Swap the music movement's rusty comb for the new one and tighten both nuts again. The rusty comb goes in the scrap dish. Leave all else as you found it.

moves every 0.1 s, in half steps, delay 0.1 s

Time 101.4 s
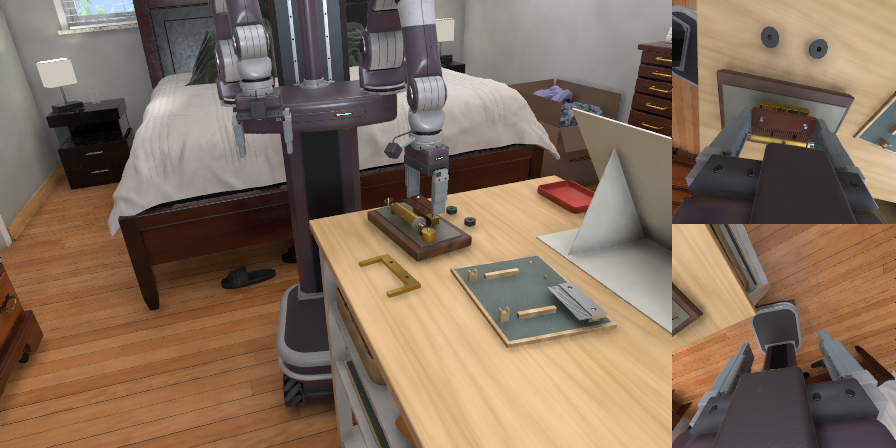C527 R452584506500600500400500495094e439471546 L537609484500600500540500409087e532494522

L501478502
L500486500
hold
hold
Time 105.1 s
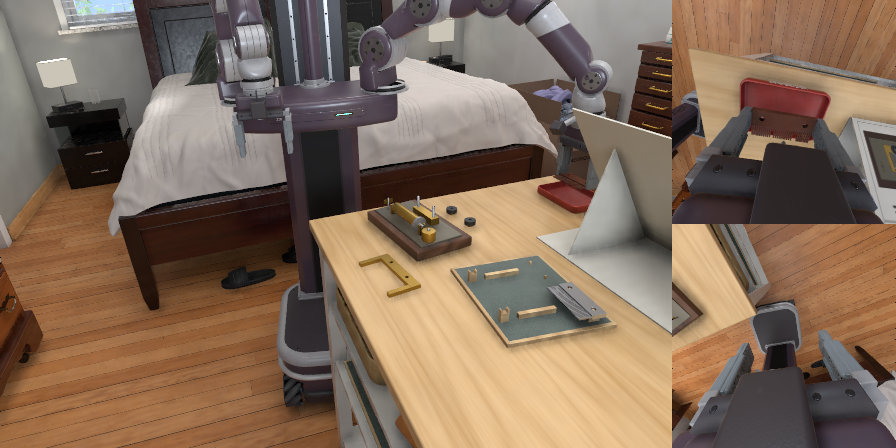C527 R452584506500600500400500495094e439471546 L630615510500600500527500404087e584513540

hold
L498510501
L498524504
L498534504
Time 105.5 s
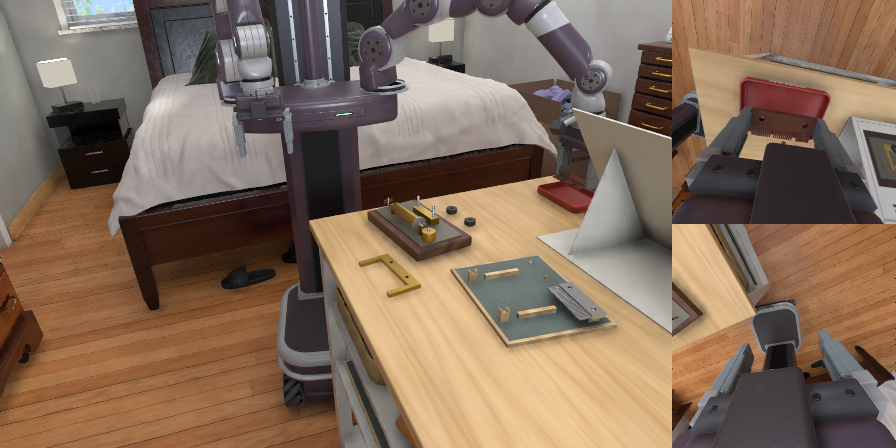C527 R452584506500600500400500495094e439471546 L629616510499600500527500404087e585515539

L499534503
L499528503
L498518501
L498510501
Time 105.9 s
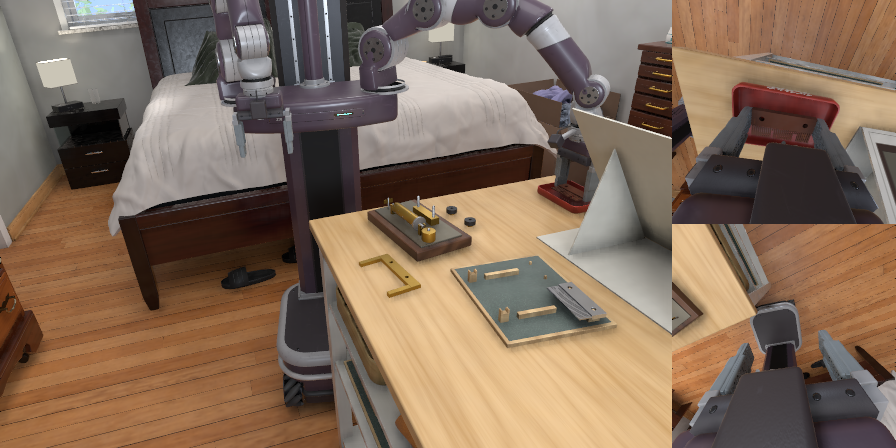C527 R452584506500600500400500495094e439471546 L629623511499600500527500404087e586519539

L497506502
hold
L498498501
hold
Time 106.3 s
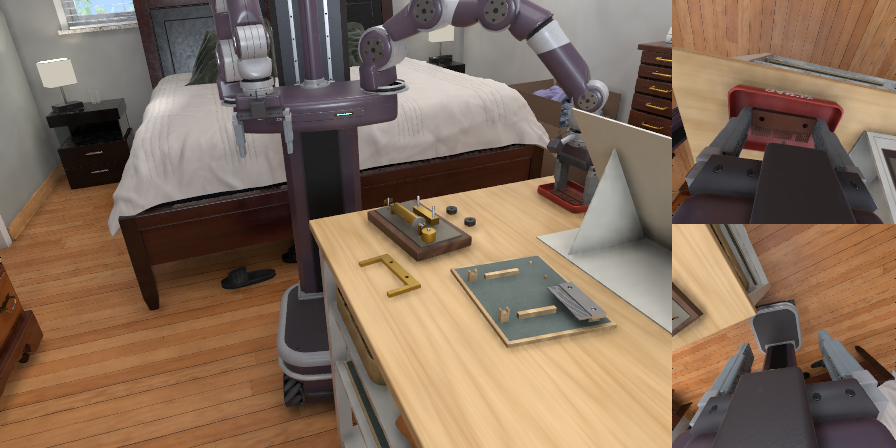C527 R452584506500600500400500495094e439471546 L629625511500600500527500404087e586520538

hold
L498496501500502500514
L498496501500502500506
hold
hold
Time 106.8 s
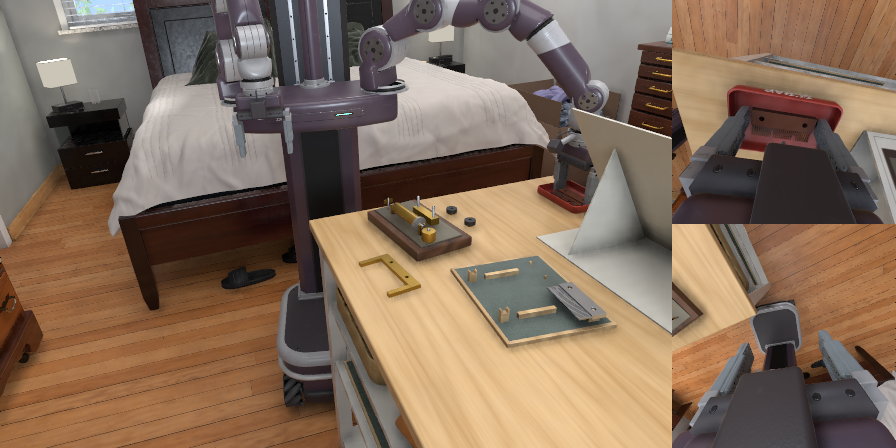C527 R452584506500600500400500495094e439471546 L630625510500600500526500404093e587520538

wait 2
L499484503
L499466503
L498442501
L496426501
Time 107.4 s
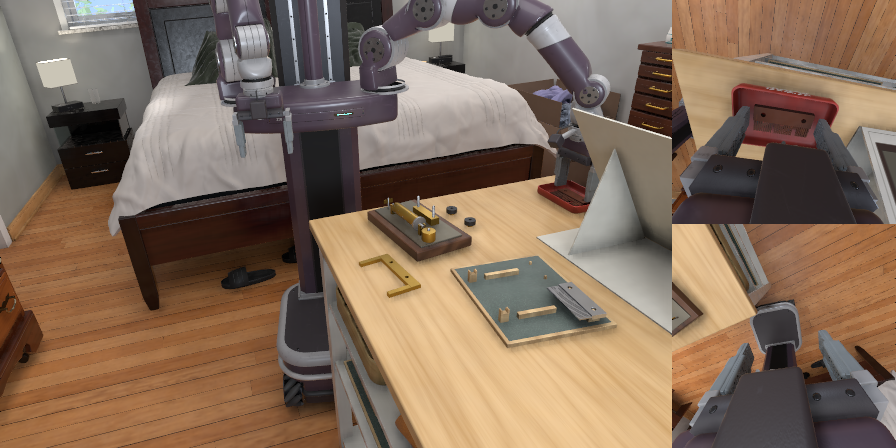C527 R452584506500600500400500495094e439471546 L630621511500600500526500404093e586518539

L497416499
L498418501
L499430503
L499444503
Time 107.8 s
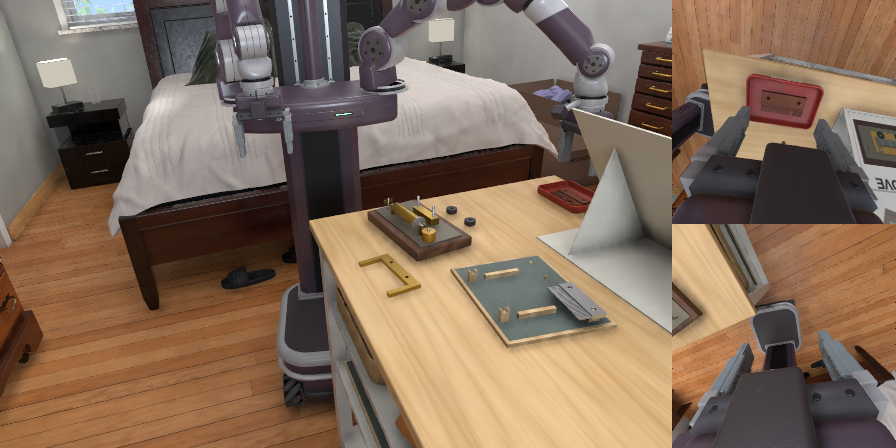C527 R452584506500600500400500495094e439471546 L630604510500600500526499404093e583507541

L499458503
L497468502
L497480502
hold
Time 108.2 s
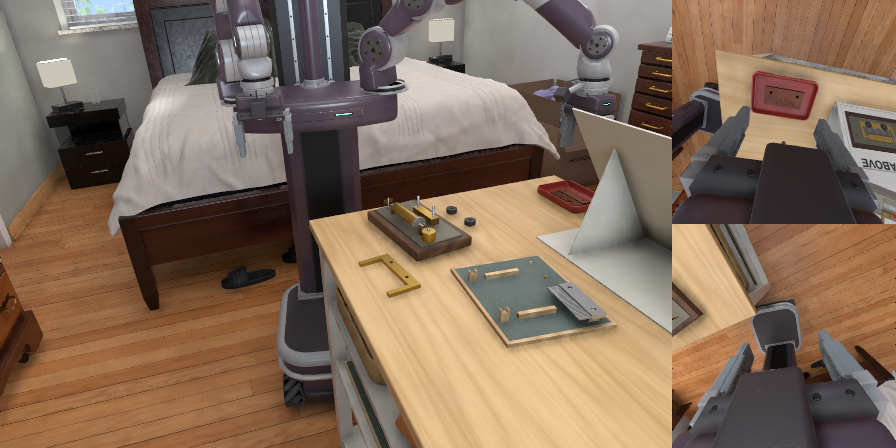C527 R452584506500600500400500495094e439471546 L630597511500600500526500404093e581502542

hold
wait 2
L498498501
B501495502
B504486507
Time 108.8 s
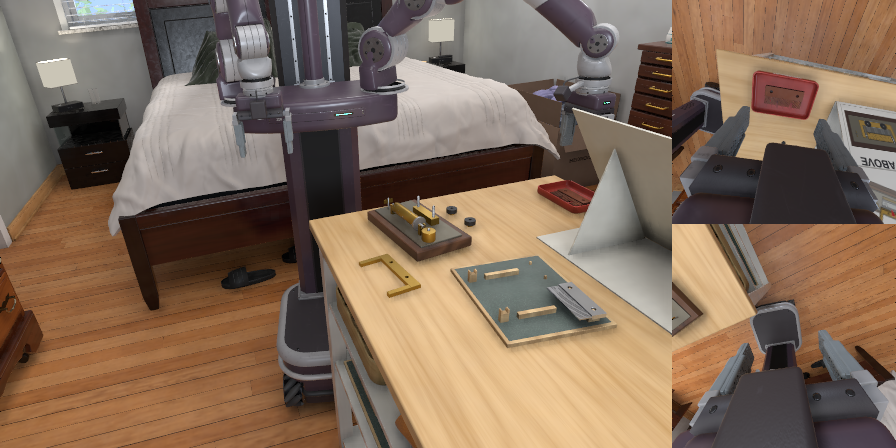C527 R452584506500600500400500495094e439471546 L630596511500600500526500404093e580502542

B507475512
B510465517
B512456521
B515449525
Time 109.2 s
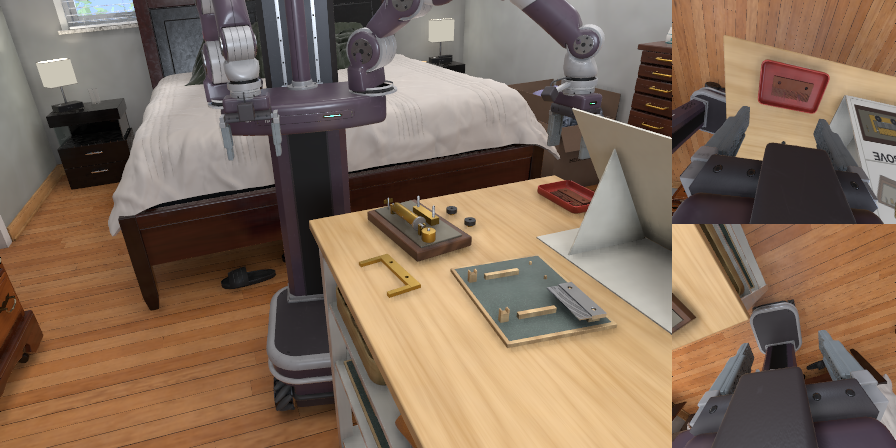C527 R444584501500600500400500491094e431471541 L621597513499600500530500405093e573501542

B517442528
B518437531
B519434533
B520432533
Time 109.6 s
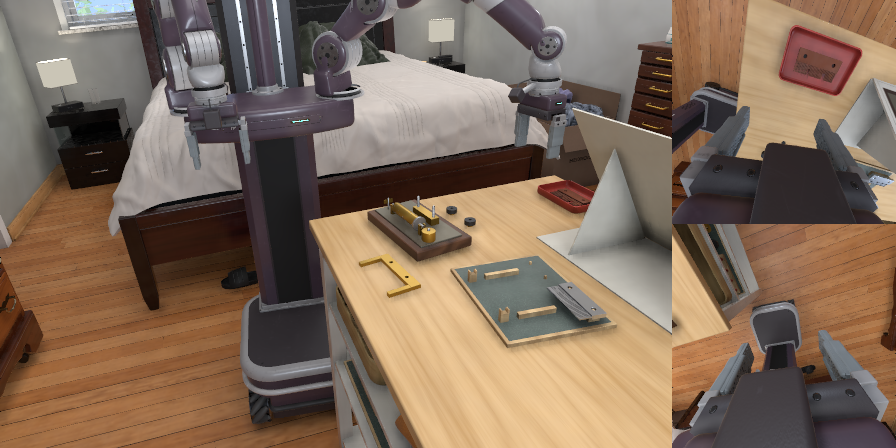C527 R428584490500600500401500483094e412471530 L603597517499600500538500407093e554501542

B520432533
B520434533
B519437531
B517442528
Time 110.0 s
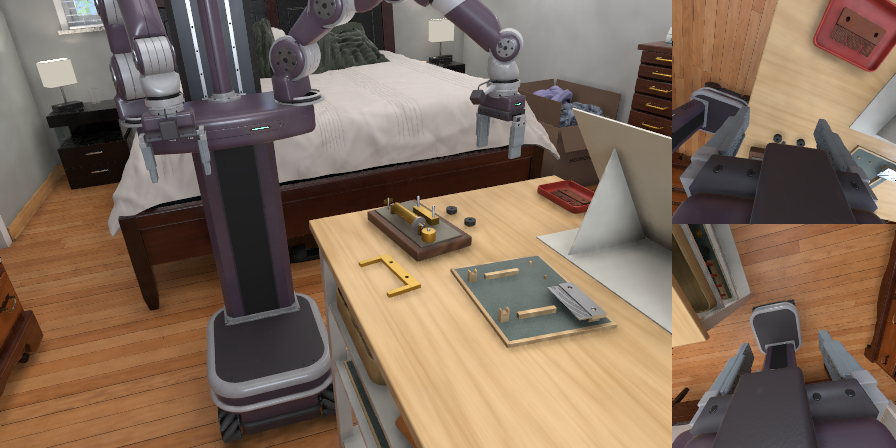C527 R410584476500600500404500474094e391471514 L583596519500600500547500411093e531502540

B514449525
B512456522
B510465517
B507475512
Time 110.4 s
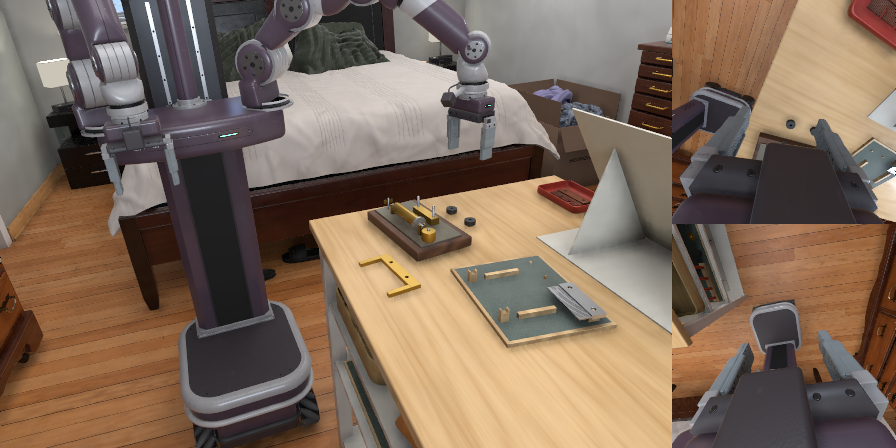C527 R397584463500600500406500466094e374471498 L566596519500600500553500415093e510502536

B504485507
B504493502
B511492498
B523483495
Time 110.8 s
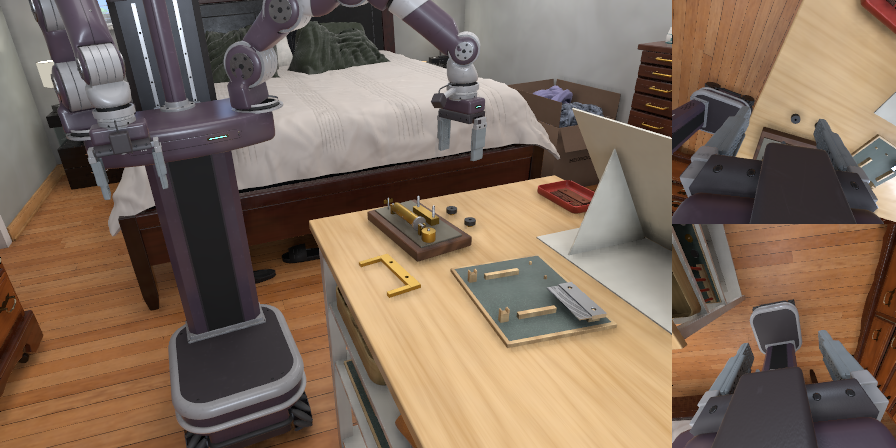C527 R395584461500600500406500465094e371471495 L563596518500600500554500416093e507502534

B534474493
B541469491
B541469491
B535473492
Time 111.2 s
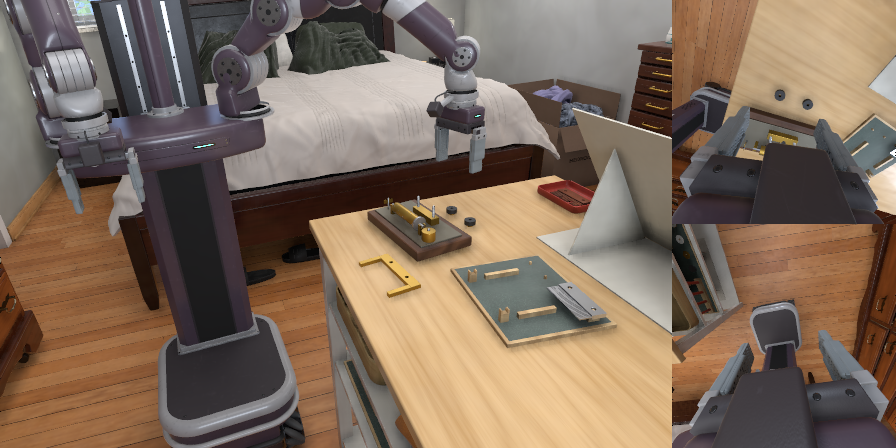C527 R388584443500600500405500468094e365471480 L557596497500600500552500415093e502501517

B524482495
B511492498
B507499499
B513500500
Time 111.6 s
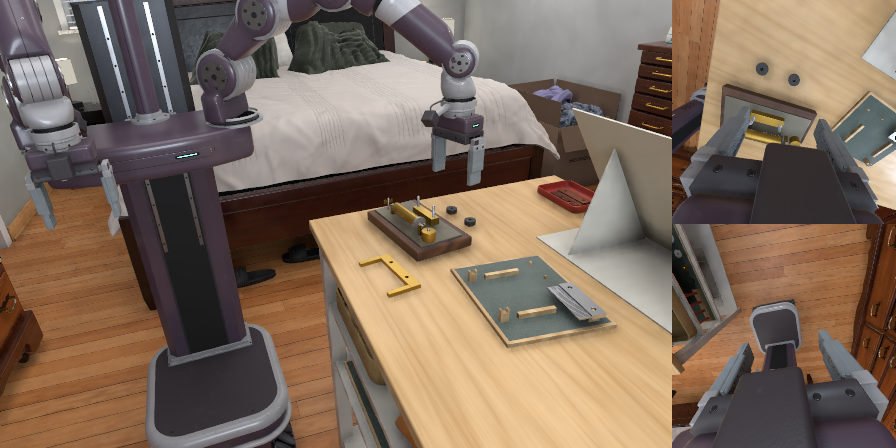C527 R383584433500600500405500469094e360471469 L553596485500600500551500414093e498501503

B524499501
B533498501
B542498501
B550497502
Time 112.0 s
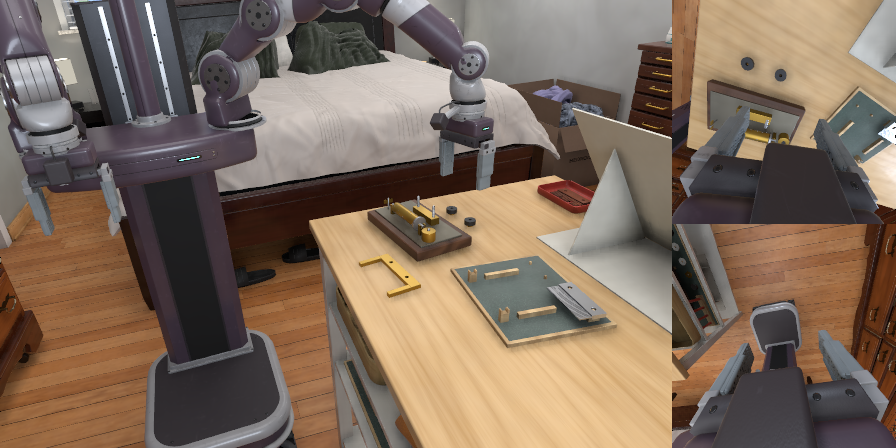C527 R387584421500600500405500468094e364471455 L557596473500600500551500414093e501502490

B557497502
B562496502
B566496502
B569496503
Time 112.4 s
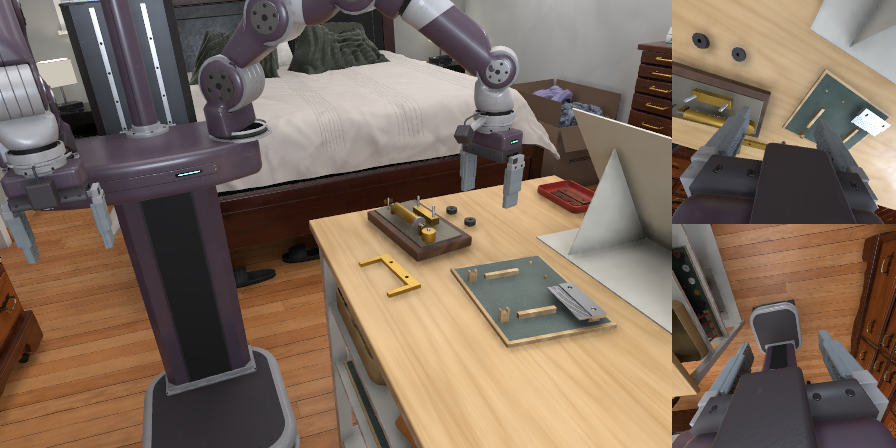C527 R394584400500600500405500468094e369471438 L563597453500600500552500414093e506502473

B570497503
B570496502
B569496502
B566496502
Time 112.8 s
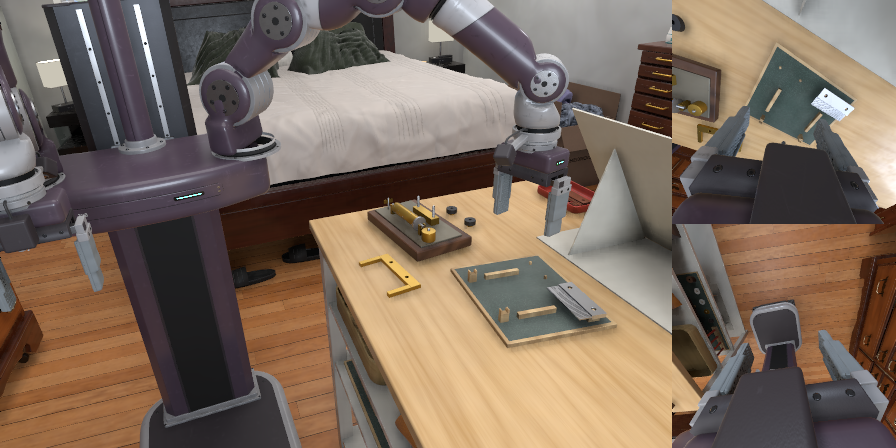C527 R402584371500600500406500467094e377471410 L571597426500600500552500415093e514502446

B562497502
B556497502
B549497502
B541498502
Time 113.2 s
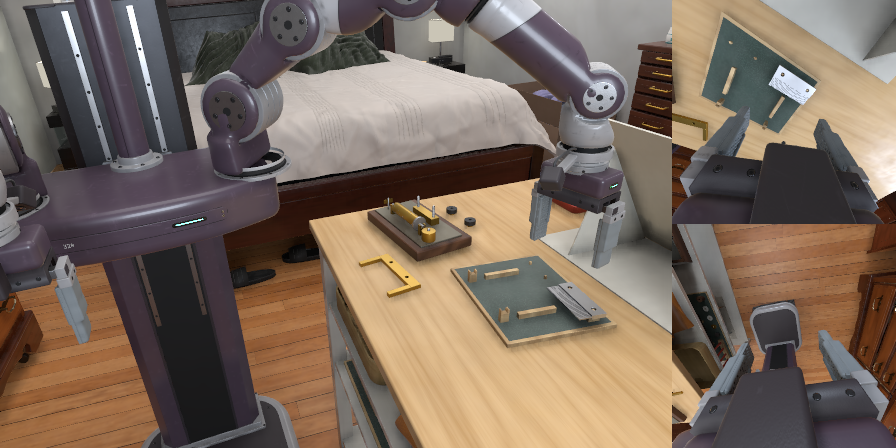C527 R410584347500600500406500467094e385471385 L578597403500600500553500415093e521502422

B533498501
B524499501
B514499500
hold
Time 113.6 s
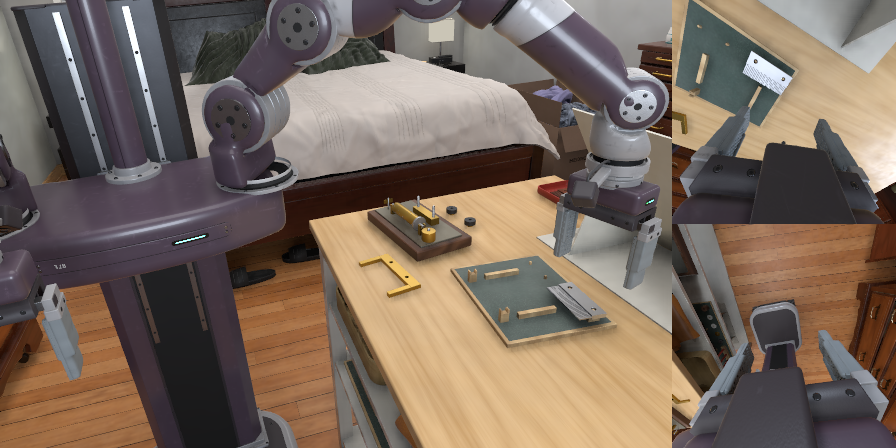C527 R414584335500600500406500466094e389471371 L582597391500600500553500415093e526501409

hold
hold
hold
hold
